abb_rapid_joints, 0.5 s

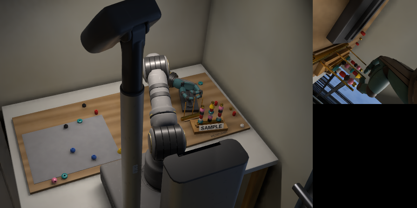R joints 12 63 -8 73 -56 107 53, 341 -258 118, -100 -1 -9, 1 -100 0, 6, tips 15 26 90, 15 53 91, 5 37 62. Torso joints 583. Base. Camera -686 390 1160, 67 -31 -67, -38 -92 5
MoveAbsJ [12.4,62.7,-8.3,73.1,-55.7,106.6,52.8], vmax, fine, tool0;
g_MoveTo 5.9;
Set_thumb [14.7,26.1,90.5];
Set_index [14.8,52.6,91.4];
Set_middle [5.2,36.7,62.4];
Set_torso [582.6];
Set_base [0.0,0.0,0.0];

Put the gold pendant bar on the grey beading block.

MoveAbsJ [12.4,62.7,-8.3,73.1,-55.7,106.7,52.8], vmax, fine, tool0;
g_MoveTo 0.0;
Set_thumb [14.7,32.0,90.5];
Set_index [15.6,43.8,91.5];
Set_middle [5.1,36.1,62.2];
Set_base [0.2,0.0,0.0];
